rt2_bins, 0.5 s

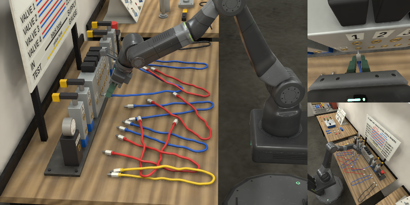R 714 68 81, 48 1 -87, 1 -100 0, 15. Base. Camera 302 1563 1025, 13 -83 -54, -99 -13 -5

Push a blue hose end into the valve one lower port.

0 144 128 127 128 128 128 255 128 128 128
